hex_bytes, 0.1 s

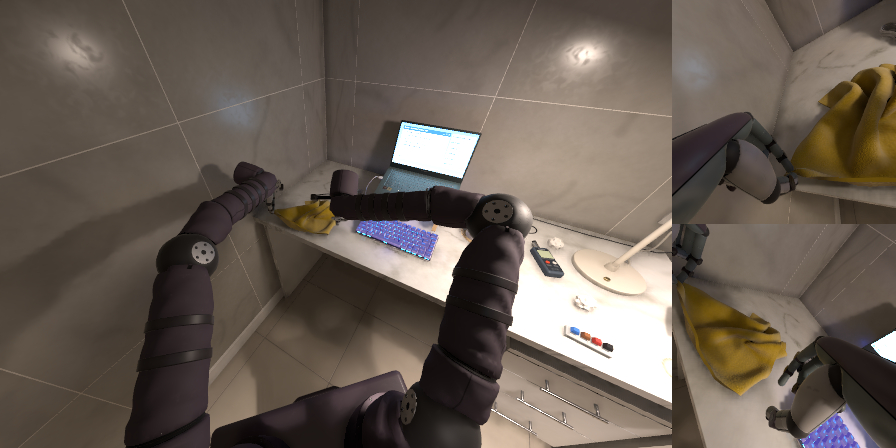R 5 565 658, 0 100 2, -4 -2 100, 17, tips 15 18 140, 15 65 141, 7 35 80, -9 33 70, -22 32 63. L -268 590 743, 0 100 0, 4 0 -100, 0, tips 15 -32 140, 15 -47 141, 7 -37 66, -9 -36 58, -23 -35 52. Camera 667, 0 67 74, 100 0 0

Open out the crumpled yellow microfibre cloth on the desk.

8778188317FB8027EED96800800800800800800800800800800800800800800800800800800800800800FFF800800800800800800800800800800800800800800800
